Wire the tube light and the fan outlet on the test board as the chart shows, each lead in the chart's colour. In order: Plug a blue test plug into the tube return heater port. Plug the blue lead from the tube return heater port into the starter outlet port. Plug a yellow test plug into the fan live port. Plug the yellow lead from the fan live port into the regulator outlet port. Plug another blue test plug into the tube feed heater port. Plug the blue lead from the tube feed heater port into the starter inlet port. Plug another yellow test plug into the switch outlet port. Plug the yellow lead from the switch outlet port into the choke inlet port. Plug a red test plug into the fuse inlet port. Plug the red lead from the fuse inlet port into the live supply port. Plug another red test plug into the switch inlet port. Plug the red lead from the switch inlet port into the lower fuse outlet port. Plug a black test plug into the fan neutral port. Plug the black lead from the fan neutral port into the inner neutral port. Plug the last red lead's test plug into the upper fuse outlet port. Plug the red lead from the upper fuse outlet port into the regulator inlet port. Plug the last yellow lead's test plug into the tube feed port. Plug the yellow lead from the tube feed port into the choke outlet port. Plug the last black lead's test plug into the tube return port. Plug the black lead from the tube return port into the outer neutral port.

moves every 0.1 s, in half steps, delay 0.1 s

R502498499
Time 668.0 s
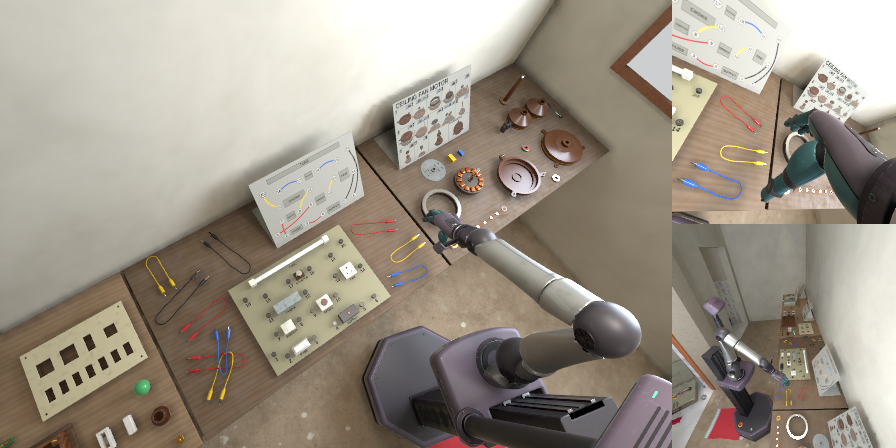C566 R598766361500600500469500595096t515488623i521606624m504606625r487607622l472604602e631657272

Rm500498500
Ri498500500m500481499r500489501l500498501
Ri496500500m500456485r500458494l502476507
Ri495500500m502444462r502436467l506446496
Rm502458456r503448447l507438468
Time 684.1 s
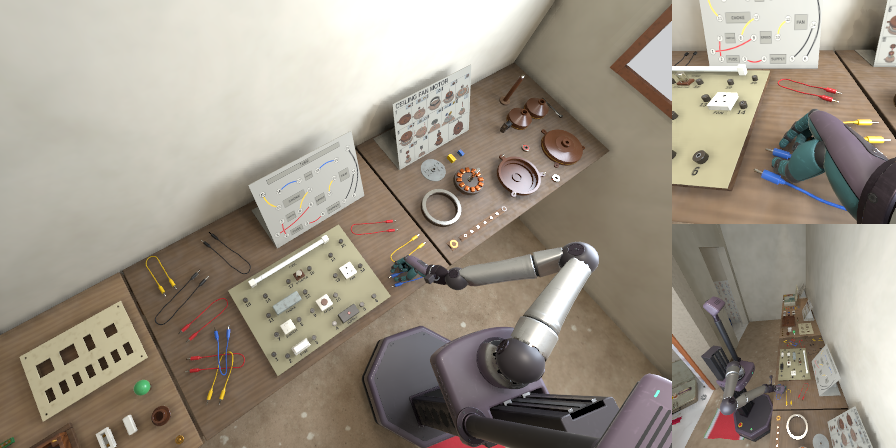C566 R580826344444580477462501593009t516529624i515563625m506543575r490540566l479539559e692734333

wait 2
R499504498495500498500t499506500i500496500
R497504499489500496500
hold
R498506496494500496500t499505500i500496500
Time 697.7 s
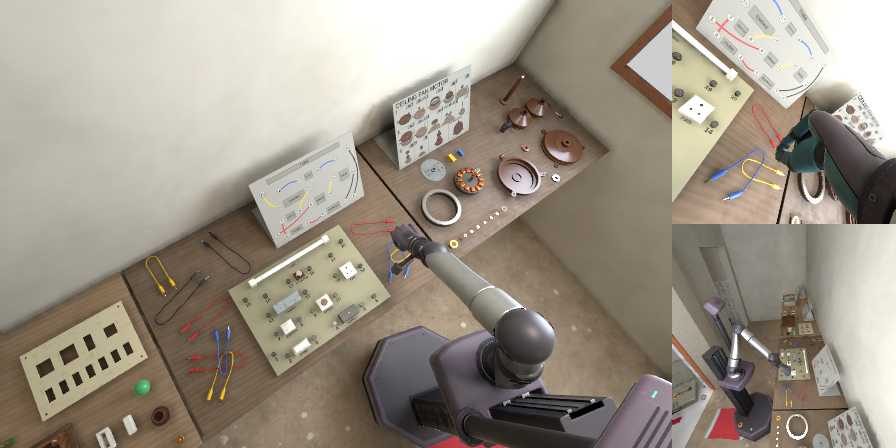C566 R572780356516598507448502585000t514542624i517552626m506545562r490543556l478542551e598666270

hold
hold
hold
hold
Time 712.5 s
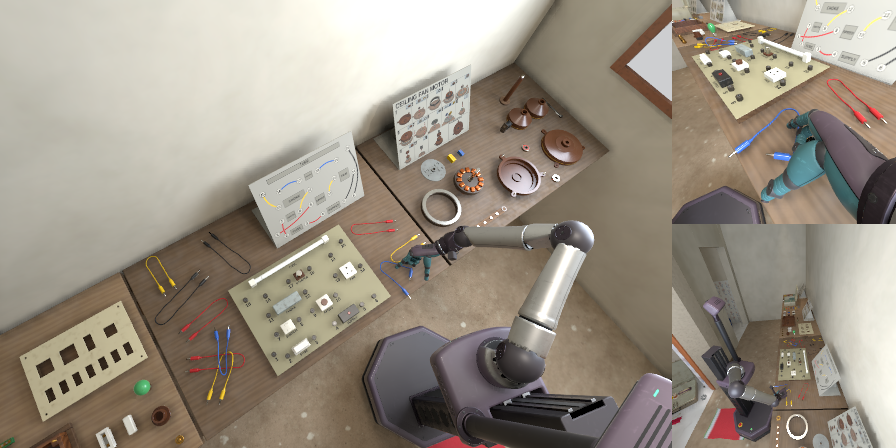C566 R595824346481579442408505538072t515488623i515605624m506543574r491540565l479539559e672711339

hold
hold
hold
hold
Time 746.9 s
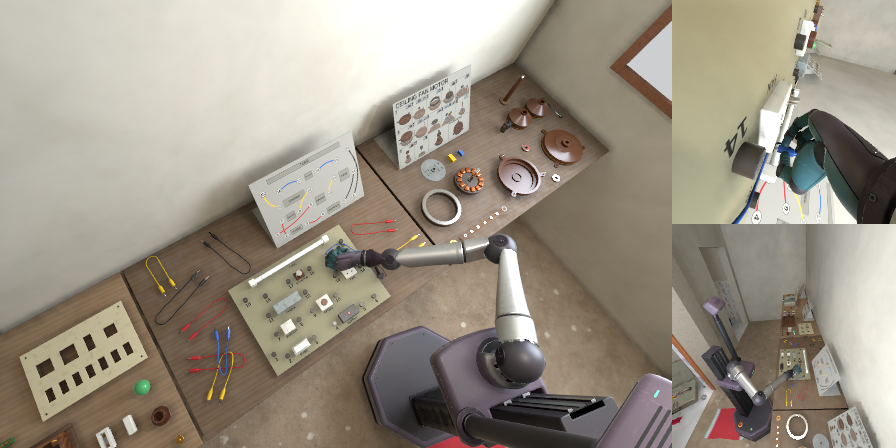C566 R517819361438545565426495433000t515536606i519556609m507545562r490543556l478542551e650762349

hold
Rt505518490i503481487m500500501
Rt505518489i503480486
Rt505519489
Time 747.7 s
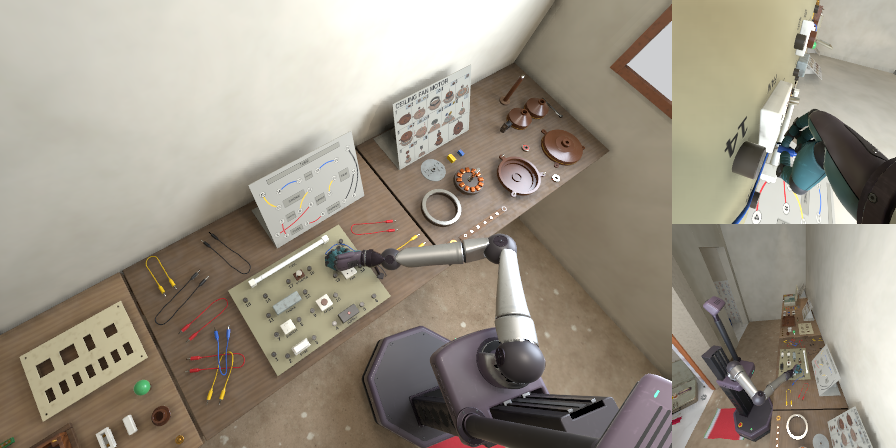C566 R517819361439545565426495433000t515536606i519556609m507545563r490543556l478542551e650762349

R503506501
hold
R503508501
hold
R503510501
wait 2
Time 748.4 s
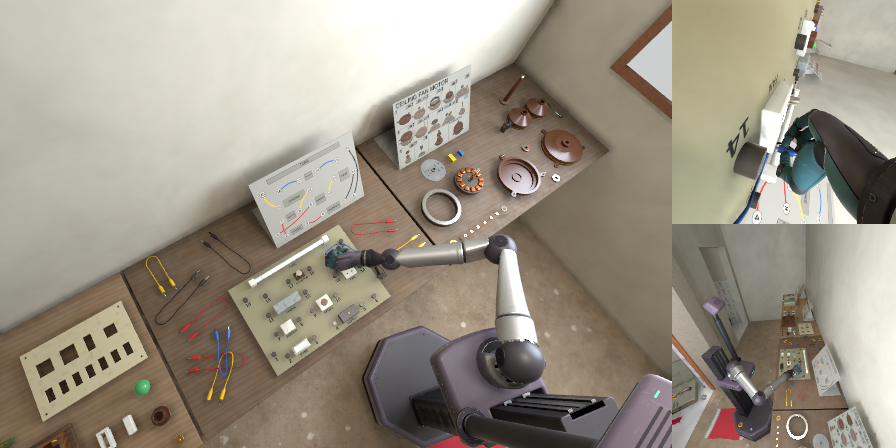C566 R517819361438545565426495433000t514536606i519556609m507545563r490543556l478542551e650762349

hold
hold
hold
hold
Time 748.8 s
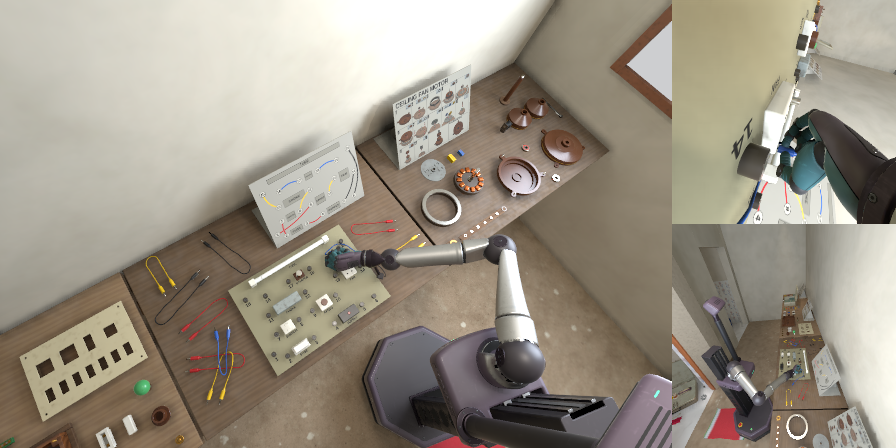C566 R517820361439545565426495433000t515536606i519556609m507545563r490543556l478542551e650763349

hold
R503506501
R503508501
R503510501
R503510501
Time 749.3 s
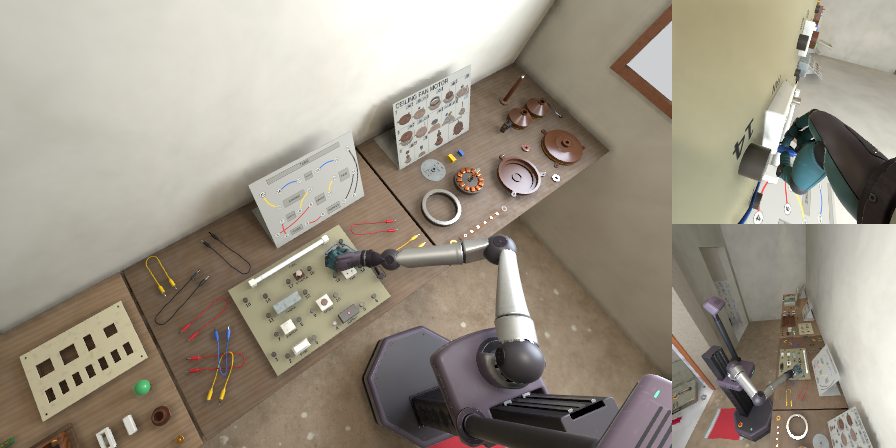C566 R517820361439545565426495433000t515536606i519556609m507545563r490543556l478542551e650763349

R503512501
hold
R503512501
hold
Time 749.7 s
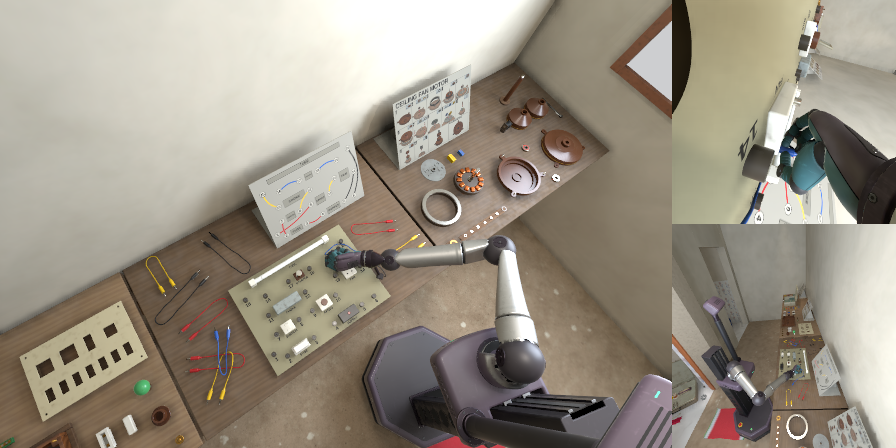C566 R517821361438544565426495433000t514536606i519556609m507545563r490543556l478542551e650764348

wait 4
R503508501t503511495i502488493
R503504501t500501500i500498500
R501502502t500498500i500502500
R501498502t500495501i499504500
R504494498500500500500t501491501i499510499m500499502r500499502l500499501
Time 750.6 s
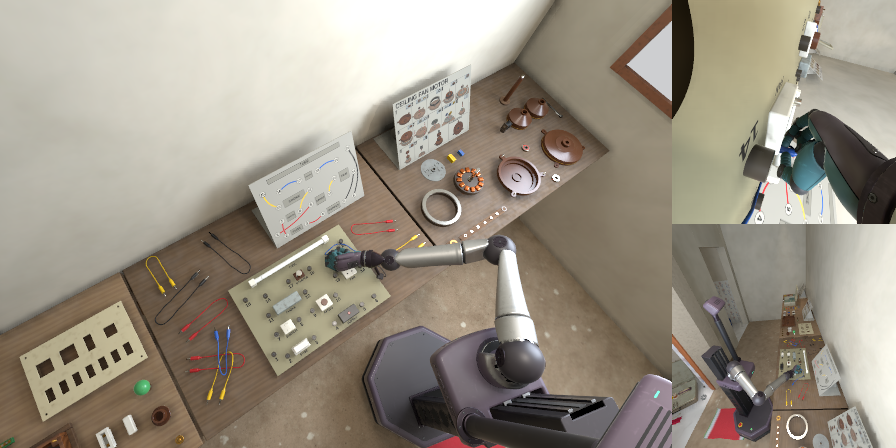C566 R517821361439545565426495433001t514535606i519558610m507545563r490543556l478542551e650763349

R509490492t502490502i499510499m500499505r500498504l500498504
R515482485t503496500i499507498m500500506r501497505l501497504
R520474481i500501499m499500506r500499506l501499505
R521462478t502502499i500498499m499500506
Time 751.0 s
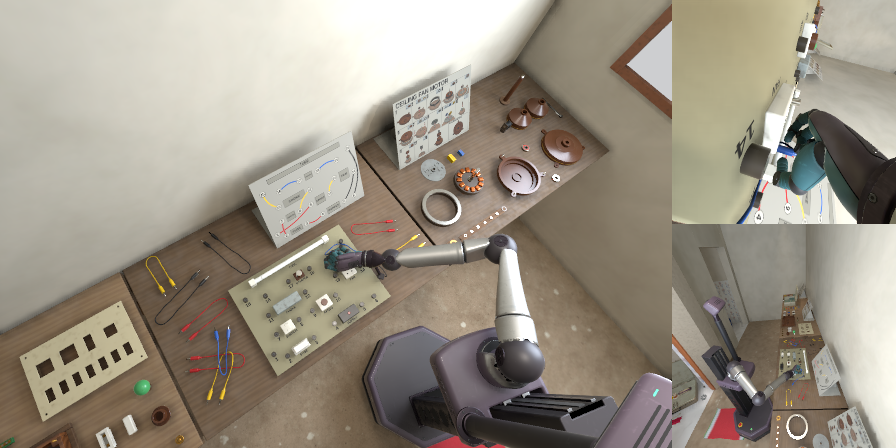C566 R518820361439545565426495433015t515526607i517568608m507544567r490541559l478540554e651762349

R521452478i500498500m500499505r500500504l500500503
R517442480m500499503r500500502l500499502
R515442485r500500502l500500502
R511458489r500500502
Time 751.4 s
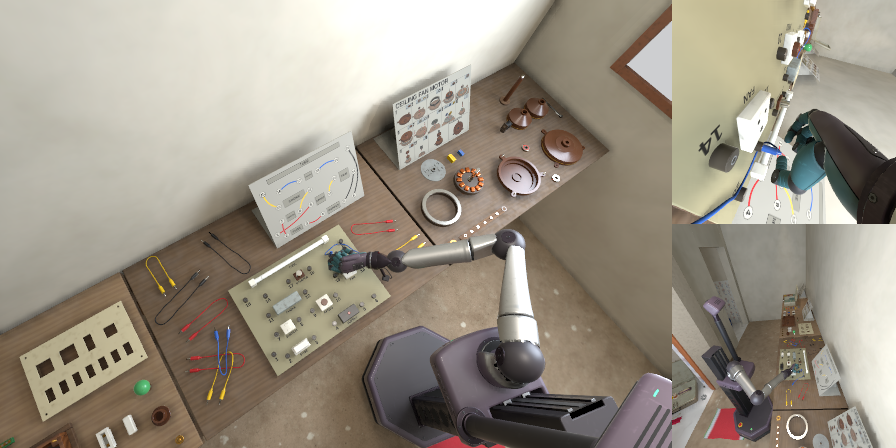C566 R521813357439545565426495433012t517528606i517566608m506544574r490541564l478539558e653753350

hold
hold
hold
hold
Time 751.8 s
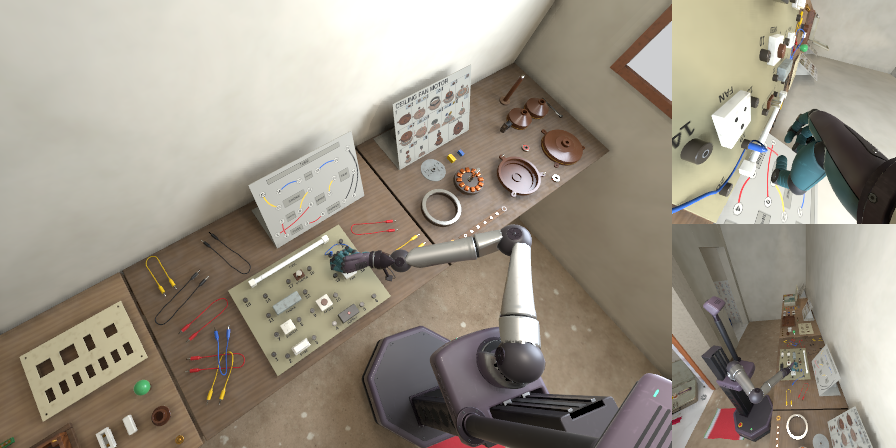C566 R522808356439545565426495433011t517528606i517566608m506543574r490541566l478539559e654746350

R506492499499506498500
R511484500496514495500
R518476501492524492500e470416502
R522470501492532491500
R526470504489538489500
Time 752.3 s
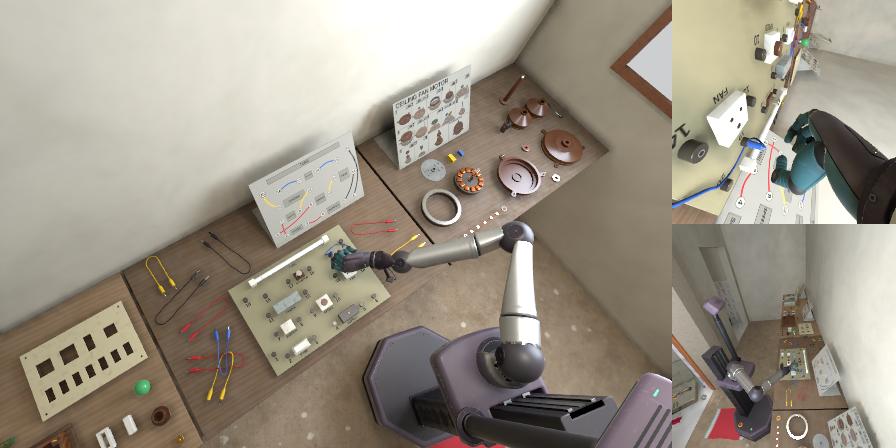C566 R524805357445548568420495440011t517528606i517566608m506543574r490541566l478540559e650735351

R527470506489540489500
R527474508489542489500
R527474506490542491500e455422482
R527476506488542492500
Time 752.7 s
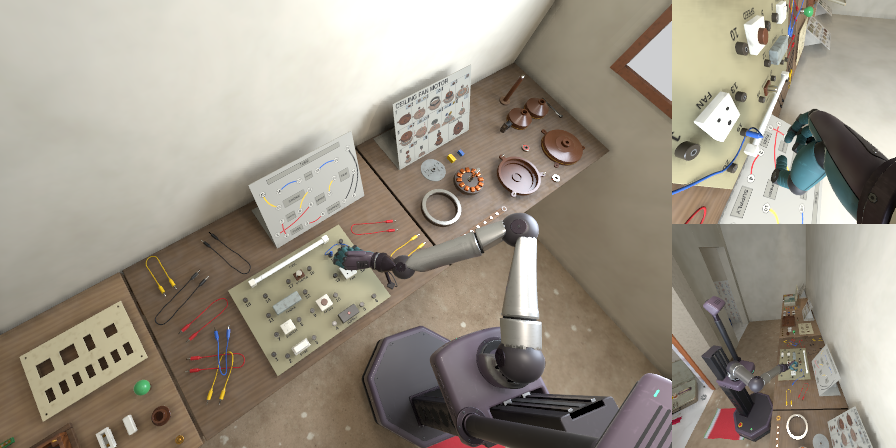C566 R529801358465556575409497460011t517528606i517566608m506543574r490541566l478540559e642719348

R527478508489542494500
R527480508489542494500
R527484508489542496500
R527486506489542496500e468470486
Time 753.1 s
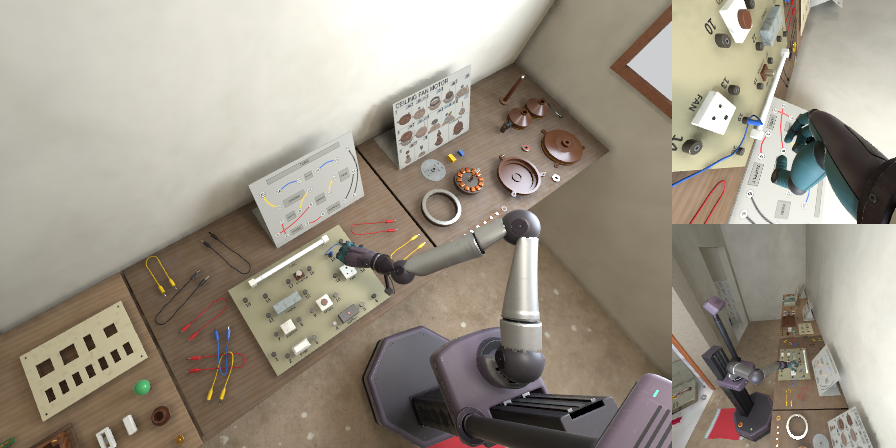C566 R534798360485562577402498483011t517528606i517566608m506543574r490541566l478540559e636710345

R526488504489542496500
R526490504490542498500
R524490505491542499500
R524492505491544499500e472496497
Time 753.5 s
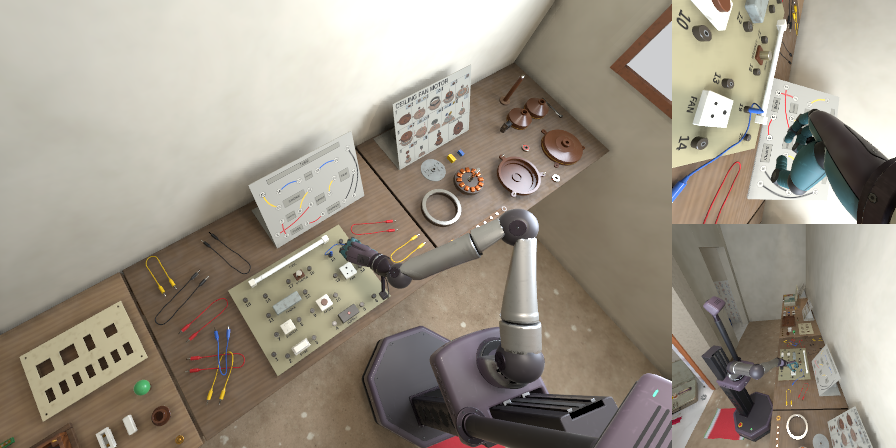C566 R539796361505567574400499507011t517528606i517566608m506543574r490541566l478540559e632707343

R524494505492544501500
R524496505494544501500
R524498505494544501500
R524498505494544501500
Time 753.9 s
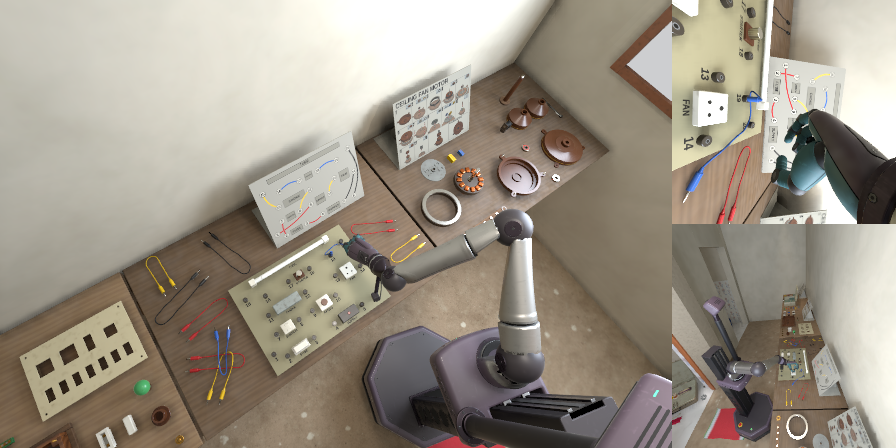C566 R543796362522570568405500531011t517528606i517566608m506543574r490541566l478540559e627707343

R524502505494544502500e472514501
R524504505496544502500
R526510504496544502500
R524512505497542503500
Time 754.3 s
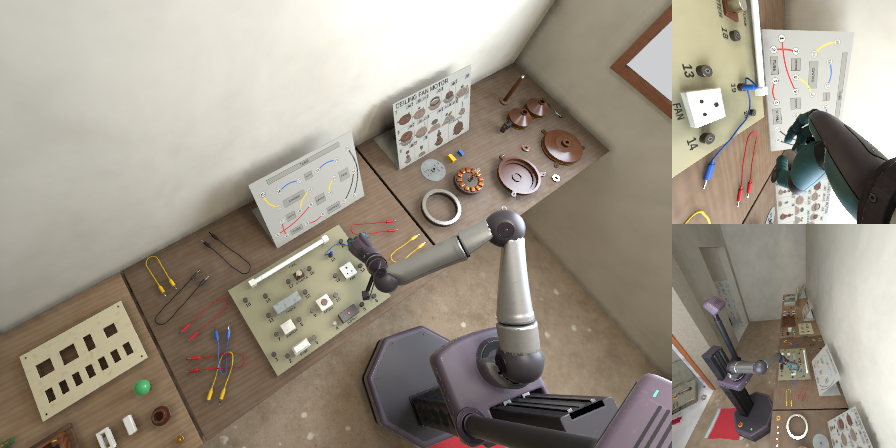C566 R547797362537572558416500554011t517528606i517566608m506543574r490541566l478540559e622709343

R525516502497544503500e472528506
R523520503499544503500
R524522501498544501500
R523526499499544503500
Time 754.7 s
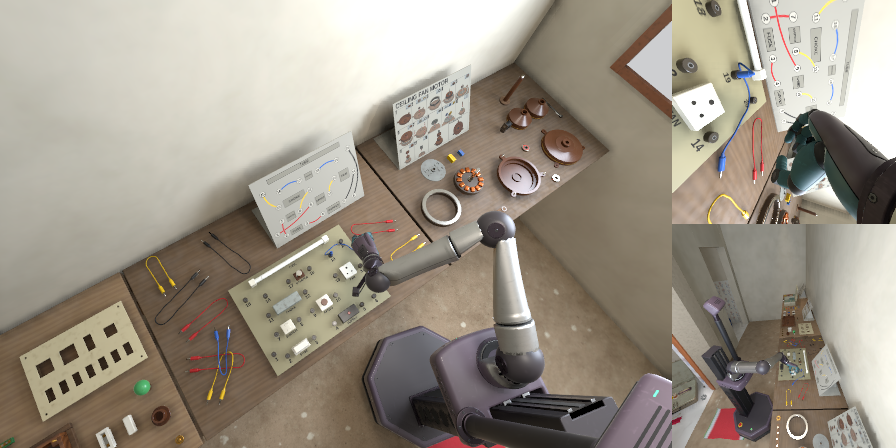C566 R551800363549574546432500573011t517528606i517566608m506543574r490541566l478540559e618713344

R523528497499542503500
R523532499499544503500e476542506
R523534499499544503500
R523536499499544503500
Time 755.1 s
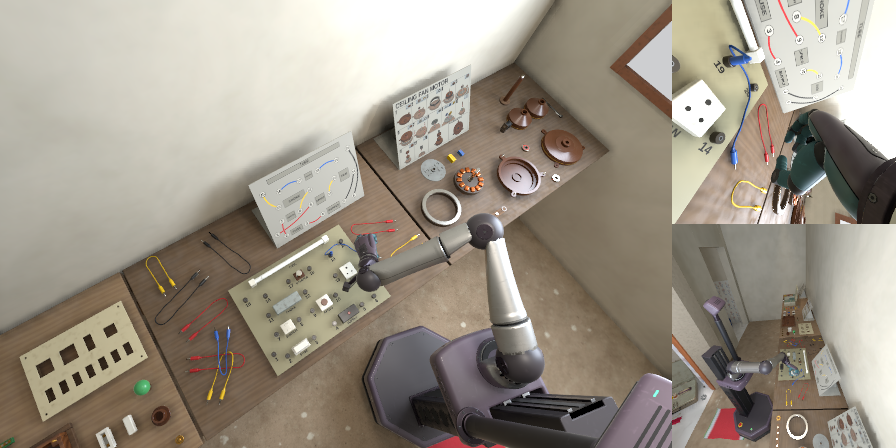C566 R555805362558575531452500588011t517528606i517566608m506543574r490541566l478540559e613720345

R523536499499542503500
R523540499499542503500
R523542499498542501500
R522540499500540500500e475534498
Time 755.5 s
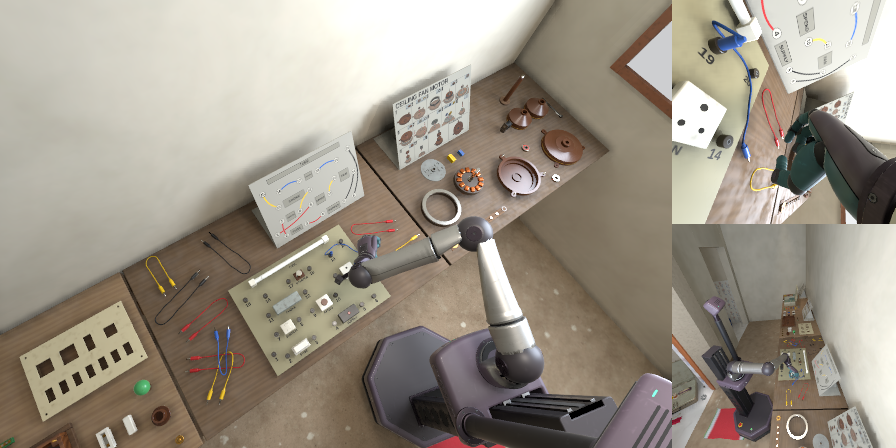C566 R559811362562576516475500597011t517528606i517566608m506543574r490541566l478540559e610726345

R519536498500536500500e472520495
R514528498500528500500
R510520498500520500500
hold
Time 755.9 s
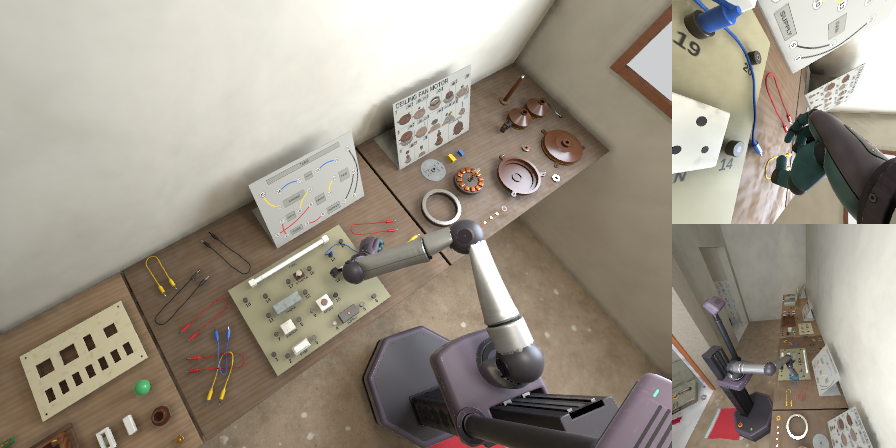C566 R562817361564576503495500600011t517528606i517566608m506543574r490541566l478540559e606730345

R504504498
hold
hold
R504504498501498497500
R504510498501498493500e479498492
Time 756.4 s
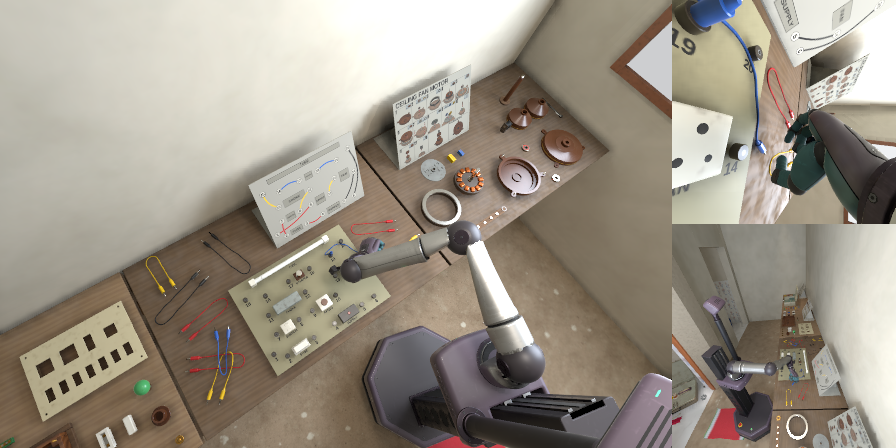C566 R562819361565576501498500600011t517528606i517566608m506543574r490541566l478540559e606730344

R504518498501496487500
R504522498502494484500e459502481
R504526500501494482500
R504526500503494486500
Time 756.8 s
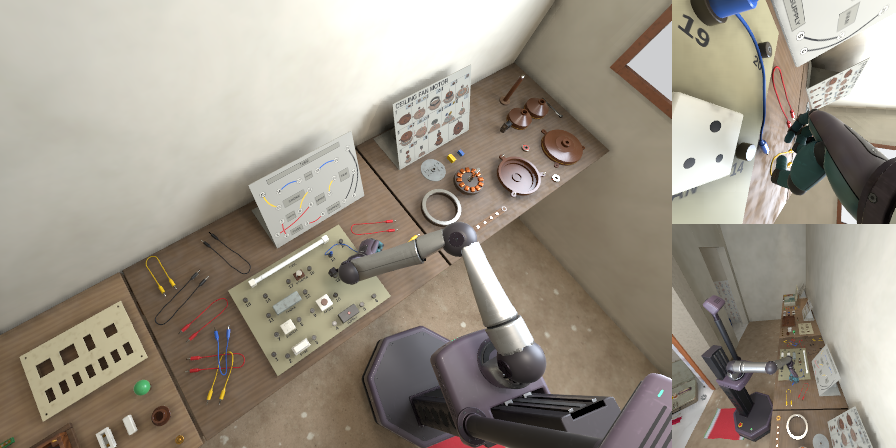C566 R563822361570571503495500600011t517528606i517566608m506543574r490541566l478540559e600731342

R504524500502496490500
R504526498
R502524499
R502520499500500500500
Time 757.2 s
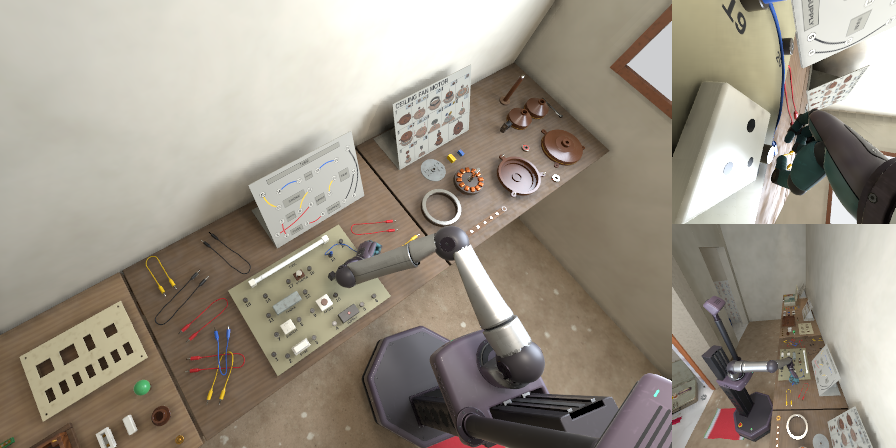C566 R563826361574567505493500600011t517528606i517566608m506543574r490541566l478540559e597734341

R502514499
R502510499
R501506497
hold
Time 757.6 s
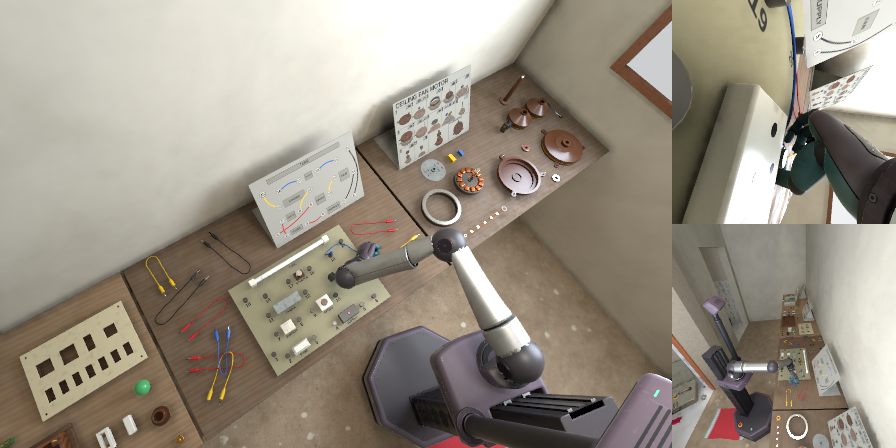C566 R563828361574567505493500600011t517528606i517566608m506543574r490541566l478540559e597736341

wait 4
R502500499
hold
R502502499
hold
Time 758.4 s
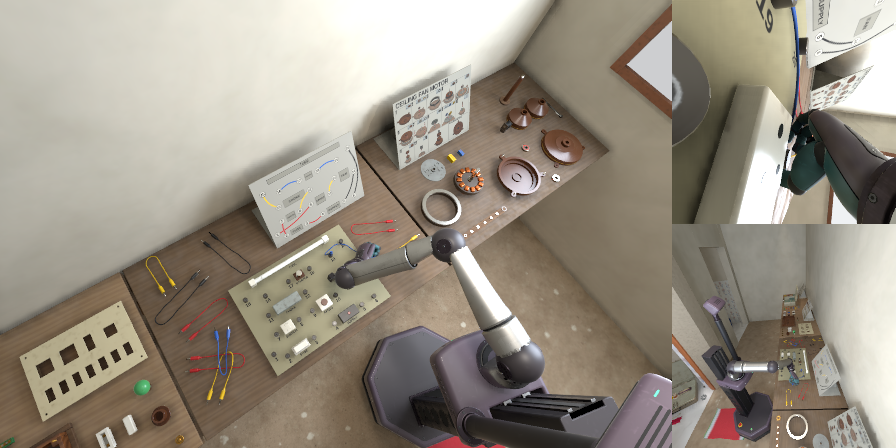C566 R563829361574567505493500600011t517528606i517566608m506543574r490541566l478540559e597736341

R504502498
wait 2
Rt500504500i500495500
hold
R502500499i501495500
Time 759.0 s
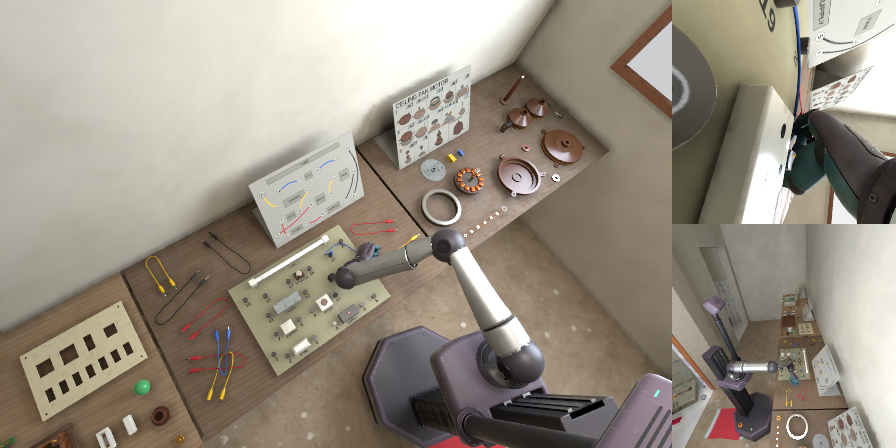C566 R563829361574567505493499600007t517531606i518564608m506543574r490541566l478540559e597736341

Ri501495500
Rt500502500i500495500
Rt500498501i500495500
Rt500496501i500495500
